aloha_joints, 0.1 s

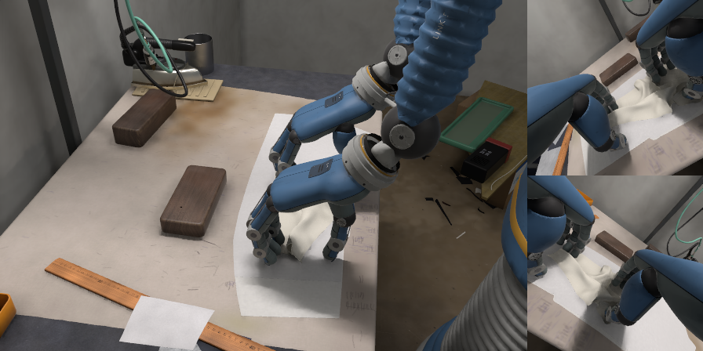R joints 134 -8 33 118 -124 -35 138, 596 16 827, 1 1 -100, 100 7 1, 68, tips 27 33 198, 37 125 200, 7 129 199, -22 124 194. L joints 141 -16 0 129 -11 27 21, 597 205 829, 2 2 -100, -100 7 -2, 73, tips 26 -26 198, 37 -124 200, 7 -124 199, -22 -125 194. Torso joints 190. Camera 532 898 1497, 16 -79 -60, -98 -19 0
[2.464, -0.275, -0.008, 2.249, -0.196, 0.475, 0.375, 0.47, 0.026, -0.026, 0.198, 0.037, -0.124, 0.200, 0.007, -0.124, 0.199, -0.022, -0.125, 0.194, 2.340, -0.146, 0.568, 2.052, -2.165, -0.608, 2.414, 0.44, 0.027, 0.033, 0.198, 0.037, 0.125, 0.200, 0.007, 0.129, 0.199, -0.022, 0.124, 0.194, 0.190]

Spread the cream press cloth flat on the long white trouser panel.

[2.463, -0.275, -0.008, 2.250, -0.196, 0.478, 0.375, 0.47, 0.026, -0.026, 0.198, 0.037, -0.124, 0.199, 0.007, -0.124, 0.199, -0.022, -0.125, 0.194, 2.340, -0.146, 0.568, 2.053, -2.167, -0.610, 2.416, 0.40, 0.027, 0.038, 0.198, 0.037, 0.122, 0.200, 0.007, 0.127, 0.199, -0.022, 0.122, 0.193, 0.190]
